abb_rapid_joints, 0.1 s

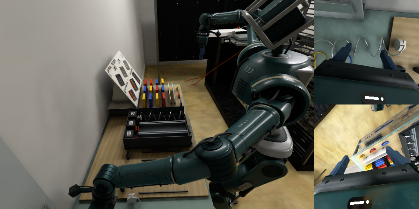R joints -4 125 21 114 -52 89 -148, 344 -335 345, 0 0 -100, 0 100 0, 110. L joints 85 60 -108 50 -84 52 2, 558 604 60, 31 16 -94, 21 -97 -10, 85. Torso joints 430. Base. Camera 250 776 678, 30 -78 -55, -94 -33 -5
T_ROB_R: MoveAbsJ [-3.8,124.6,21.5,114.1,-52.1,89.2,-148.2], vmax, fine, tool0;
T_ROB_R: g_MoveTo 110.0;
T_ROB_L: MoveAbsJ [85.3,60.4,-108.1,49.6,-83.6,52.2,1.7], vmax, fine, tool0;
T_ROB_L: g_MoveTo 85.4;
Set_torso [429.6];
Set_base [0.0,0.0,0.0];

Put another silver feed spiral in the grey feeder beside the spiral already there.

T_ROB_L: MoveAbsJ [85.3,60.6,-108.0,49.5,-83.5,52.2,1.5], vmax, fine, tool0;
T_ROB_L: g_MoveTo 56.4;
